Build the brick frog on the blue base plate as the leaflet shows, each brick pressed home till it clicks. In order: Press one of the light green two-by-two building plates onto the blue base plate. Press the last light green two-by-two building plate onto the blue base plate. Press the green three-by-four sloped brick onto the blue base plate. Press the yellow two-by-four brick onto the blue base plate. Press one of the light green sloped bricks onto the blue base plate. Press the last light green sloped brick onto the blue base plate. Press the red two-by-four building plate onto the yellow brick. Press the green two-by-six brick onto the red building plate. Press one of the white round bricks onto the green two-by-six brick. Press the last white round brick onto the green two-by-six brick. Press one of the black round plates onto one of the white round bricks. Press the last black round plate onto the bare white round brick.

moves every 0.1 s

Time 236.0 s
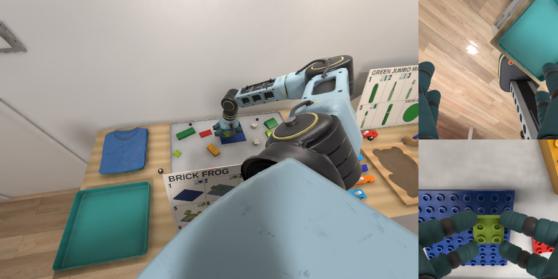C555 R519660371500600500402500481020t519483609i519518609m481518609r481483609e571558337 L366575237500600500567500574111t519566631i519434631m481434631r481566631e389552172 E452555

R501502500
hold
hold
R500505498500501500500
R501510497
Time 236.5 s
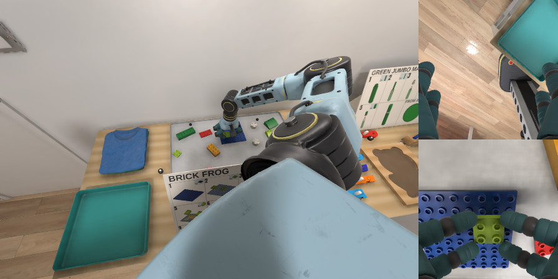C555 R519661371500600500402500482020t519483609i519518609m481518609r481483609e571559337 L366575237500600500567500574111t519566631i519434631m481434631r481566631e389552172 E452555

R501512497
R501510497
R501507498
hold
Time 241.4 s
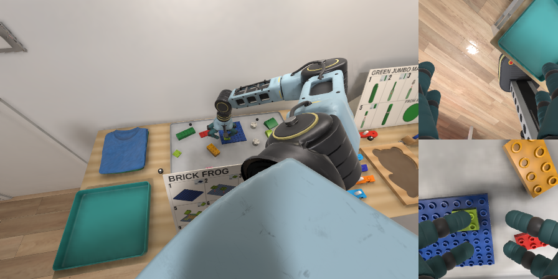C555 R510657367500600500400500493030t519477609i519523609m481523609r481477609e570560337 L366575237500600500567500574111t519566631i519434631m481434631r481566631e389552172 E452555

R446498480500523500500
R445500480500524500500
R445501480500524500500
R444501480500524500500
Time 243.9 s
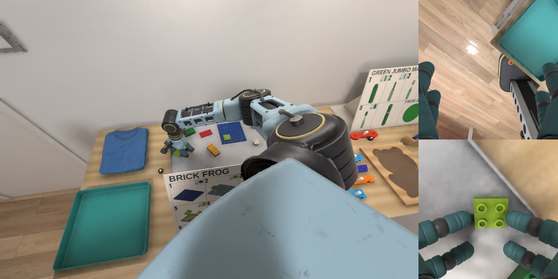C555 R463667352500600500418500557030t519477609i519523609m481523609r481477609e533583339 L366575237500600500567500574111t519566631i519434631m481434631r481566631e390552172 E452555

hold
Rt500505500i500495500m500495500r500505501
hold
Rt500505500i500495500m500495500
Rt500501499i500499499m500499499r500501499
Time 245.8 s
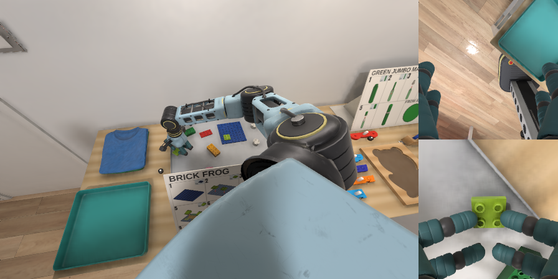C555 R463662352500600500418500557020t519483609i519519610m481512606r481489606e535580341 L366575237500600500567500574111t519566631i519434631m481434631r481566631e390552172 E452555

Rt500503499
R501497500t500503498
Rt500504498i500493496
hold
hold
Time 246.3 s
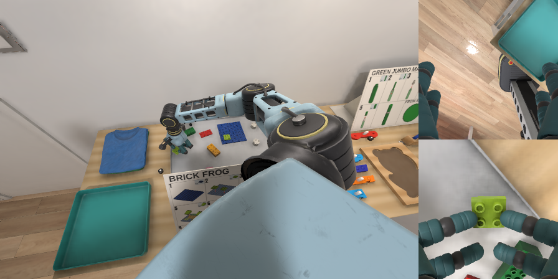C555 R463660352500600500418500557020t519483609i519519610m481513607r481488607e535579341 L366575237500600500567500574111t519566631i519434631m481434631r481566631e390552172 E452555

R503494500
R506489503500499500500
R515486510500496500500
R526488518500491500500
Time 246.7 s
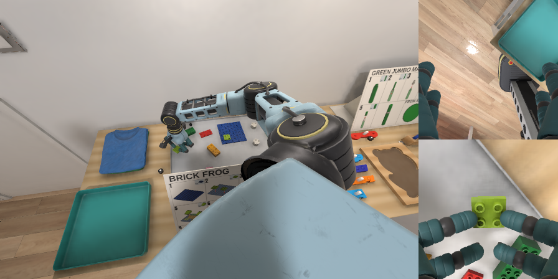C555 R465658353500600500417500556020t519483609i519519610m481513607r481488607e537578342 L366575237500600500567500574111t519566631i519434631m481434631r481566631e390552172 E452555

R537492527500486500500
R544496532500481500500
R548498535500479500500
R550499536500477500500
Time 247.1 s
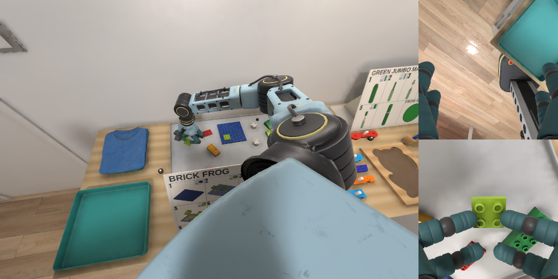C555 R477656362500600500408500539020t519483609i519519610m481513607r481487607e547573342 L366575237500600500567500574111t519566631i519434631m481434631r481566631e390552171 E452555

R550499536500477499500
R549500536500477499500
R549500536500477499500
R549500536500477500500
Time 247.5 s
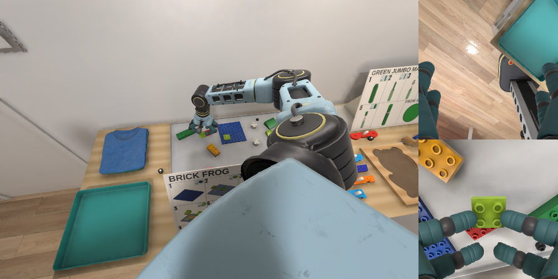C555 R493656374500600499401500514020t519483609i519519610m481513607r481487607e555569342 L366575237500600500567500574111t519566631i519434631m481434631r481566631e390552172 E452555

R550500536501477500500
R550501535501478500500
R548505532501482500500
R542509528500486499500
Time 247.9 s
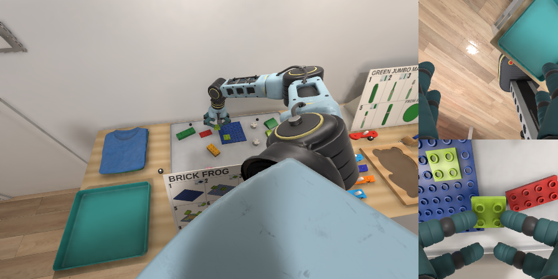C555 R509657386500600500401500490020t519483609i519519610m481513607r481487607e561566341 L366575237500600500567500574111t519566631i519434631m481434631r481566631e389552171 E452555

R529514519
R516516510
R506512504501499500500
hold
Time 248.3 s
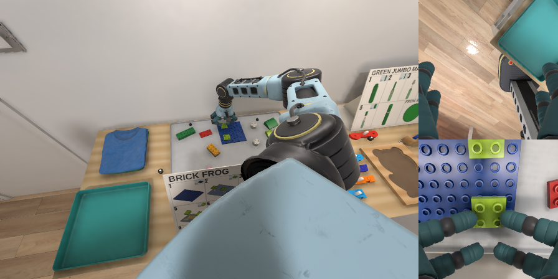C555 R516662391500600499402500483020t519483609i519519610m481513607r481487607e560568340 L366575237500600500567500574111t519566631i519434631m481434631r481566631e389552171 E452555

hold
hold
hold
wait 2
R500499498
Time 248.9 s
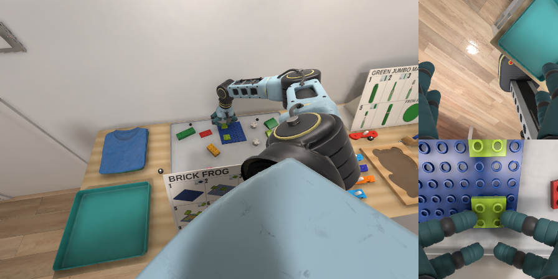C555 R516662391500600500402500483020t519483609i519519610m481513607r481487607e560568340 L366575237500600500567500574111t519566631i519434631m481434631r481566631e390552171 E452555

R499499498
hold
hold
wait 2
R501502499499499501500
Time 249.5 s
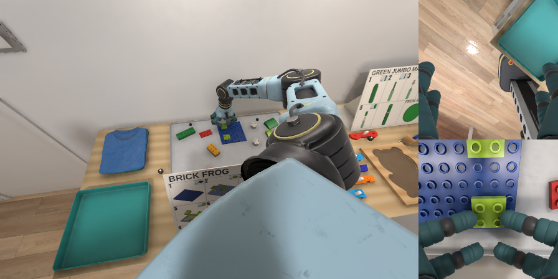C555 R516662391500600500401500483020t519483609i519519610m481513607r481487607e560568340 L366575237500600500567500574111t519566631i519434631m481434631r481566631e390552171 E452555

R502504499
R502505499
R502505499
R501504499
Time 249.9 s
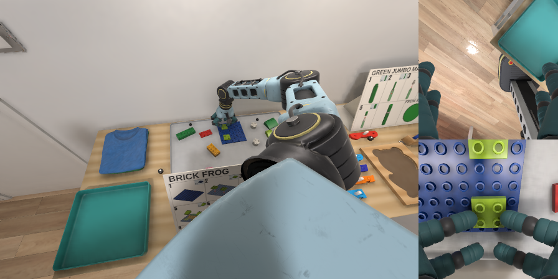C555 R516664391499600499402499482020t519483609i519519610m481513607r481487607e559569340 L366575237500600500567500574111t519566631i519434631m481434631r481566631e389552171 E452555

R501504499
Re496499502
hold
hold
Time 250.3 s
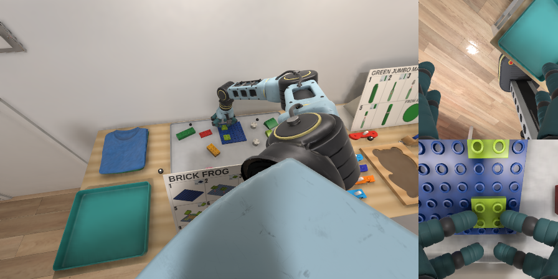C555 R516665391499600499402499482020t519483609i519519610m481513607r481487607e559569341 L366575237500600500567500574111t519566631i519434631m481434631r481566631e389552172 E452555

hold
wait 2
R501502500
R501505500
R501508499
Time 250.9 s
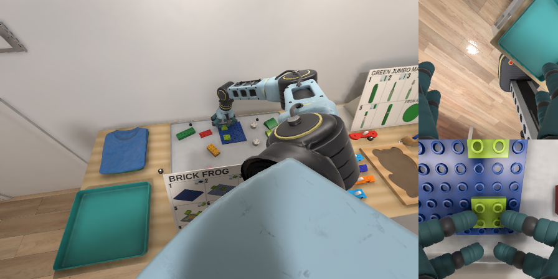C555 R516665391499600499402499482020t519483609i519519609m481513607r481487607e558569341 L366575237500600500567500574111t519566631i519434631m481434631r481566631e390552172 E452555

R501510499
Ri500492496m500499499r500501499
Rm500498499
Rt500505498i500491495m500498498r500502498
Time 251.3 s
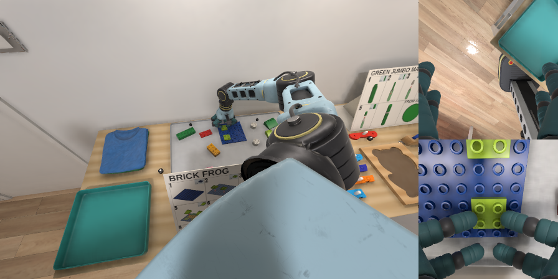C555 R517666391500600499402499482020t519483608i519519608m481512606r481488606e558570341 L366575237500600500567499574111t519566631i519434631m481434631r481566631e390552172 E452555

Ri500490495m500497498r500503498
Rm500498499
hold
R501505499
R501502499
R500499499m500501501r500499501
R500496499
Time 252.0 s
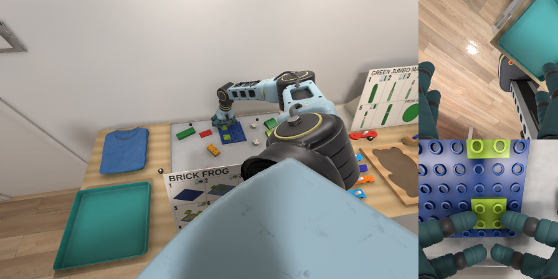C555 R517666391500600499402499482020t519483608i519519608m481510605r481491605e558570341 L366575237500600500567500574111t519566631i519434631m481434631r481566631e390552172 E452555

R500495499t500502499i500495498
Rt500500499i500500499m500500499r500500499
Rt500498499i500503499m500502499r500498499
Rt500497500i500504500m500503500r500497500
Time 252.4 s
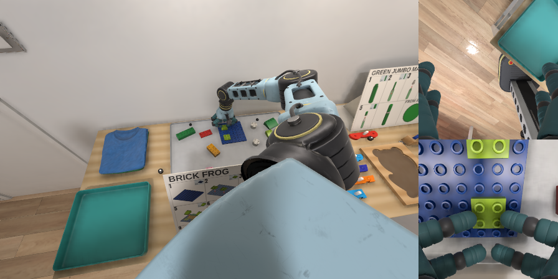C555 R516665391500600499402499482021t519482608i519519608m481511605r481490605e559569340 L366575237500600500567500574111t519566631i519434631m481434631r481566631e389552171 E452555

Rt500498500i500502500m500507501r500493501
Ri500500501m500507503r500493503
R500497500m500506503r500494503
R501494500t500500501r500496503
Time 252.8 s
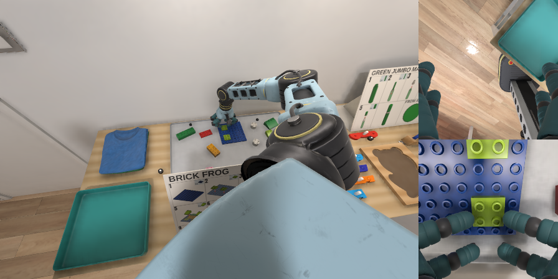C555 R516665391500600499402499482025t519480608i519521609m481518607r481483607e559569340 L366575237500600500567500574111t519566631i519434631m481434631r481566631e390552171 E452555

R501489500m500503502r500497502
R501485499
R500486499
hold
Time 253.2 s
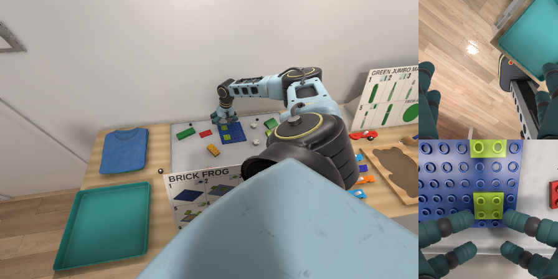C555 R516661391499600499402499482025t519480609i519521609m481520609r481480609e560567340 L366575237500600500567500574111t519566631i519434631m481434631r481566631e389552171 E452555

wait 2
R501499499
hold
R501498498
R501492499
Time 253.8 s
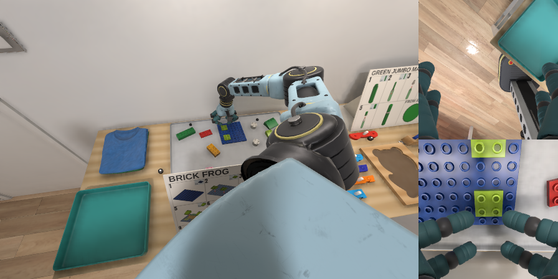C555 R516660391499600499402499482025t519480609i519520609m481520609r481480609e561566340 L366575237500600500567500574111t519566631i519434631m481434631r481566631e389552171 E452555

R503486499
R513480501500498500500
R526478503500496500500
R543482506500492500500
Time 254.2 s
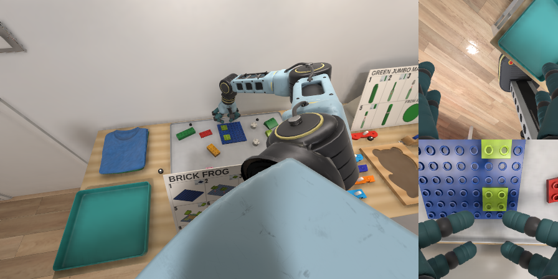C555 R520655391500600499402499480025t519480609i519520609m481520609r481480609e564563340 L366575237500600500567500574111t519566631i519434631m481434631r481566631e390552171 E452555

R556489509500490500500
R564495509500488500500
R567498510500488500500
R568499510500487500500
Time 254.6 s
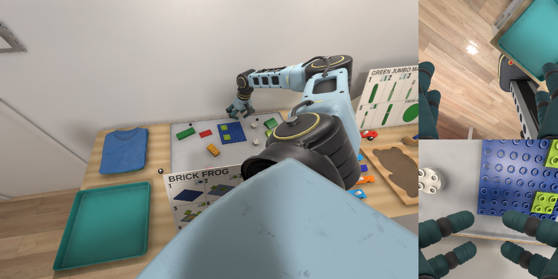C555 R538652394499600499405499468025t519480609i519520609m481520609r481480609e571557337 L366575237500600500567500574111t519566631i519434631m481434631r481566631e389552172 E452555

R568499509500487499500
R568500508501487499500
R567500508501487499500
R562500508501489500500
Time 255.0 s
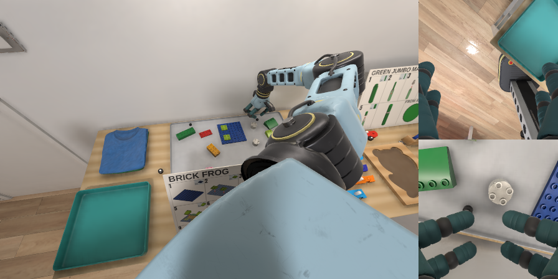C555 R560653397500600499411499455025t519480609i519520609m481520609r481480609e574555335 L366575237500600500567500574111t519566631i519434631m481434631r481566631e389552172 E452555

R554500507501491500500
R541502506
R529504504501497499500
R517504502
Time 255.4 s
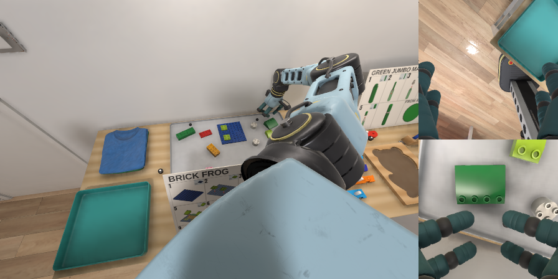C555 R575653400499600500415499448025t519480609i519520609m481520609r481480609e574557335 L366575237500600500567500574111t519566631i519434631m481434631r481566631e389552172 E452555

hold
hold
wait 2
Rt500499500
Rt500494507i500505507m500505507r500494507
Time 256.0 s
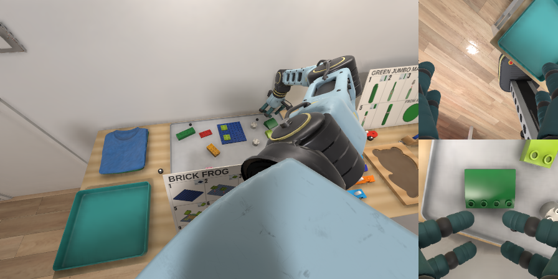C555 R577654400500600500415500448025t519480609i519520609m481520609r481480609e573558335 L366575237500600500567500574111t519566631i519434631m481434631r481566631e389552172 E452555

Rt500481517i500519518m500519518r500480518
Rt500467520i500535521m500535521r500465521
Rt500464513i500535515m500535515r500465515
Rt500476505i500529505m500529505r500472505
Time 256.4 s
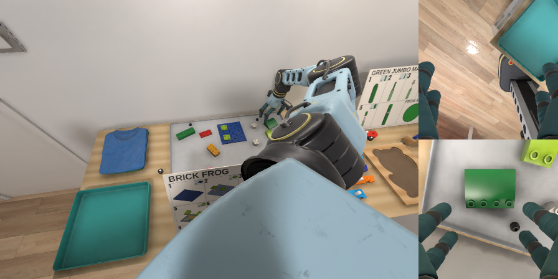C555 R577654400500600500415500448088t519447631i519550631m481550631r481450630e573558335 L366575237500600500567500574111t519566631i519434631m481434631r481566631e389552172 E452555

Rr500484501
Rt500495500
Ri500502500m500502500
Rt500505500i500493500m500493500r500507500
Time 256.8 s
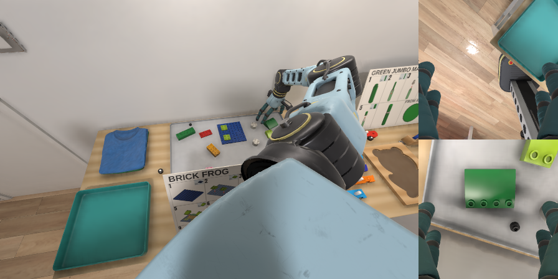C555 R577654400500600500415500448112t519434631i519566631m481566631r481434631e573558335 L366575237500600500567500574111t519566631i519434631m481434631r481566631e389552172 E452555

R500500498t500512500i500487500m500487500r500512500
R500502496t500511500i500488500m500488500r500511500
R500505496500501500500t500511500i500489500m500488500r500511500
R500508496t500509500i500490500m500495500r500511500
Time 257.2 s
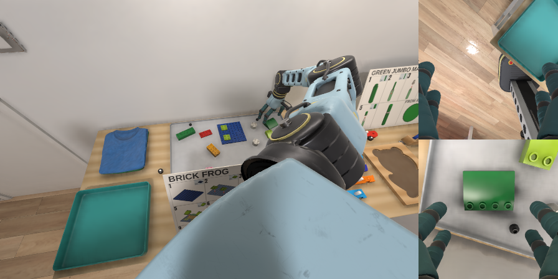C555 R577655399500600500415500448086t519449631i519552631m481551631r481448632e573558335 L366575237500600500567500574111t519566631i519434631m481434631r481566631e389552172 E452555

R500511497t500505500i500491501m500491501r500508501
R500513497t500503500i500497500m500496500r500502500
R500513497t500504500i500494500m500493500r500505500
R500511498t500513500i500481499m500481500r500519499
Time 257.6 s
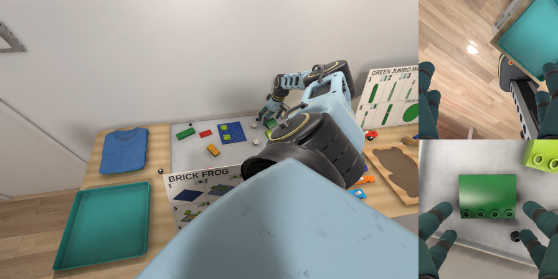C555 R577660399500600500414500448072t519455631i519544632m481544631r481455632e572561335 L366575237500600500567500574111t519566631i519434631m481434631r481566631e389552172 E452555

R500507499t500502500i500496500m500496500r500503500
R500504499t500510499i500486498m500486498r500513498
Rt500517497i500477495m500477495r500521496
R500500499t500525495i500465490m500466490r500533491
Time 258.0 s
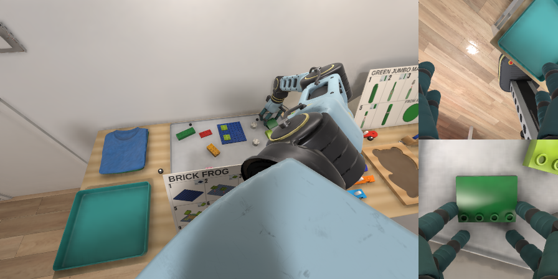C555 R577661399500600500414500448058t519462631i519536631m481523629r481475630e571563336 L366575237500600500567500574111t519566631i519434631m481434631r481566631e389552172 E452555

R500494500m500475491
R499486500t500525495i500466490m500486495
R494476497500497500500t500520497i500473494m500504502r500497502
R486470493500492500500t500515499i500480497m500512506r500488505
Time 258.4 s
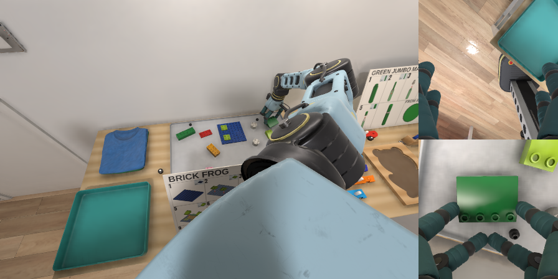C556 R576657399500600500415500447058t519463631i519536631m481509625r481490626e573560335 L366575237500600500567500574111t519566631i519434631m481434631r481566631e389552171 E452555

R471471487500480500500t500512499i500484498m500515506r500484505
R457477482500468500500t500509499i500487498m500514504r500485503
R446486477499458500500t500508500i500489499m500511502r500488502
R441493475499454501500t500507500i500490499m500508501r500492501
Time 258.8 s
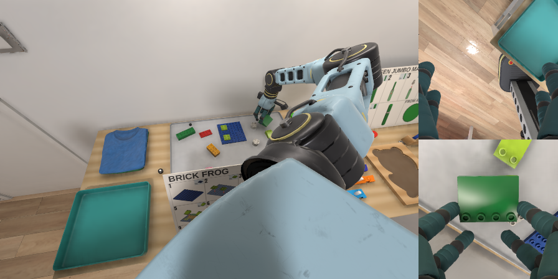C555 R563650393501600500438501421059t519463631i519538631m481524630r481474630e577550333 L366575237500600500567500574111t519566631i519434631m481434631r481566631e389552172 E452555

R439498475499452501500t500509499i500486498m500502500r500498500
R438500476500452501500t500512498i500480497m500495499r500506499
R439501476500453501500t500517497i500473494m500487496r500513497
R442502477500455501500i500472494m500488497r500512497
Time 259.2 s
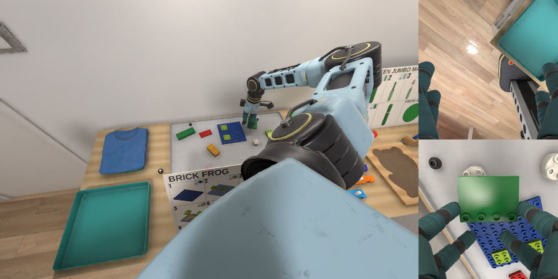C555 R543650385501600500488500401058t519464631i519538631m481518628r481480629e577550333 L366575237500600500567500574111t519566631i519434631m481434631r481566631e389552172 E452555

R449505478499463500500t500515498i500476496m500494499r500506499
R458508481500474500500t500511499i500481497m500503501r500497501
R472513486500485501500t500509499i500485498m500509502r500491502
R485515492t500507499i500487498m500510502r500489502
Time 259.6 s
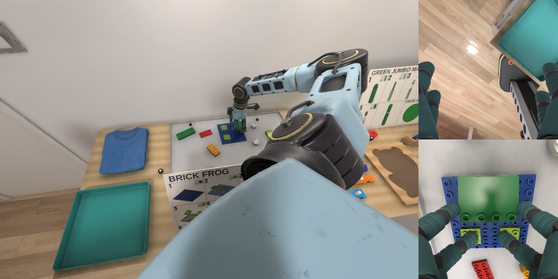C555 R531653380500600500517500401059t519463631i519538631m481520629r481478629e575554335 L366575237500600500567500574111t519566631i519434631m481434631r481566631e389552172 E452555

R495512496t500506500i500489499m500509502r500490502
Rt500507500i500488499m500505501r500495501
Rt500511499i500482497m500498500r500503500
Rt500515498i500476496m500490498r500511498
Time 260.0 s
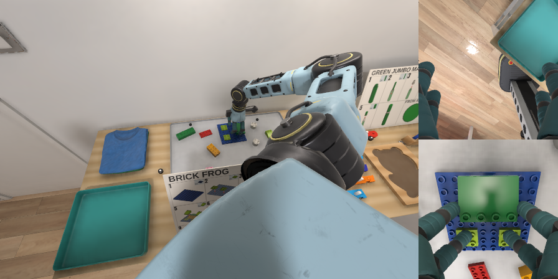C555 R530656379500600500518500402059t519463631i519538631m481524630r481474630e574556335 L366575237500600500567500574111t519566631i519434631m481434631r481566631e389552172 E452555

Rt500517497i500472494m500487496r500514496
Rt500516497i500475495m500491497r500509497
R501500500t500512498i500481497m500501500r500499500
R502502500500500499500t500509499i500484498m500508502r500491502
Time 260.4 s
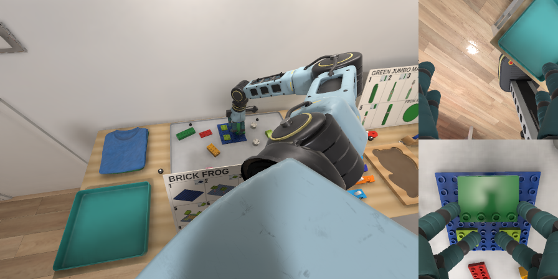C555 R530656379500600500518500402058t519463631i519538631m481516628r481482628e574556335 L366575237500600500567500574111t519566631i519434631m481434631r481566631e389552172 E452555

R502504500t500508500i500487499m500511503r500489503
R502505500t500507500i500489499m500510502r500490502
R501505499i500488498m500505501r500495501
R500504499t500511498i500481497m500497499r500503499
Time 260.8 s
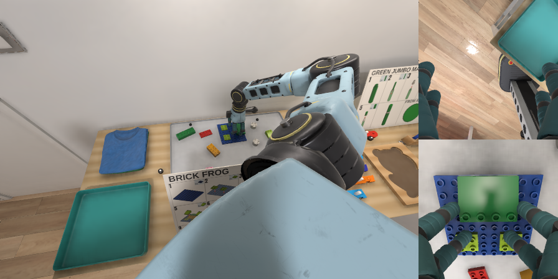C555 R530658380501600500518500402059t519463631i519538631m481526630r481472630e573557335 L366575237500600500567500574111t519566631i519434631m481434631r481566631e389552172 E452555

R500503499t500515498i500475496m500489498r500510498
Rt500517497i500473494m500487497r500513497
Ri500475495m500492498r500508498
Rt500513498i500479496m500501500r500501500
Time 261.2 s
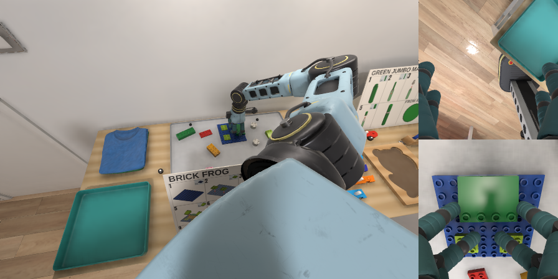C555 R530658380501600500518500402058t519464631i519537631m481515627r481483628e573557336 L366575237500600500567500574111t519566631i519434631m481434631r481566631e389552172 E452555

Rt500510499i500483498m500507502r500493502
Rt500508499i500486498m500510502r500490502
Rt500506500i500490499m500510502r500489502
R500498499m500508502r500492501
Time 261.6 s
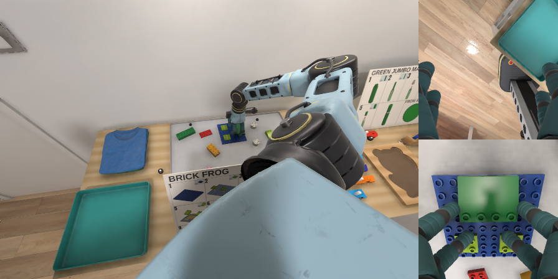C555 R530658380501600500518500402059t519463631i519538631m481525630r481473630e573557336 L366575237500600500567500574111t519566631i519434631m481434631r481566631e389552172 E452555

Rt500506500i500491500m500502501r500498501
Rt500502500i500497500m500497500r500503500
Rt500499500i500501500m500497499r500503499
Rt500497500i500503500m500500499r500500499
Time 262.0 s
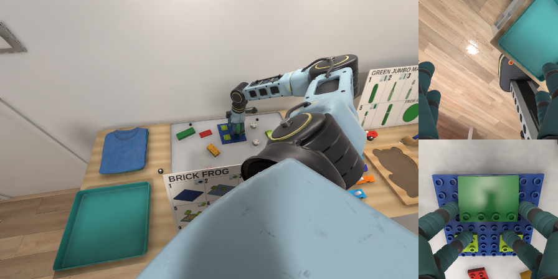C555 R530658380501600500518500402062t519462631i519539631m481524630r481474630e573557336 L366575237500600500567500574111t519566631i519434631m481434631r481566631e389552172 E452555

Rt500495500i500505500m500504500r500496500
Rt500488500i500512500m500519501r500482501
Rt500493499i500507499m500519501r500482501
Rt500498500i500502500m500515501
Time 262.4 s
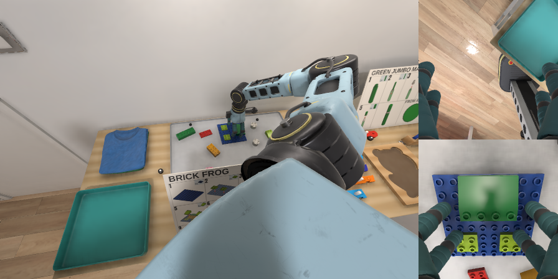C555 R530658380501600500518500402080t519452631i519548631m481540631r481459631e573557336 L366575237500600500567500574111t519566631i519434631m481434631r481566631e389552172 E452555

R501498499t500502500i500498500m500508500r500493500
R500495499i500498500
R500491498
R500489499
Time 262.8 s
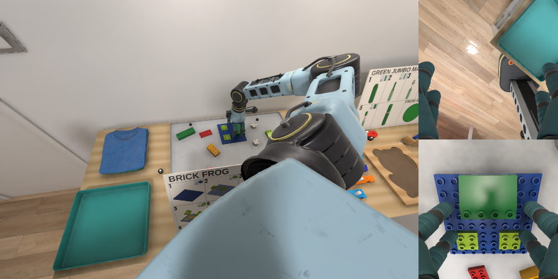C555 R530657379501600500518500402076t519454631i519546631m481545631r481455631e573556335 L366575237500600500567500574111t519566631i519434631m481434631r481566631e389552172 E452555

R501489499m500501500
R505492500
R508495500
hold
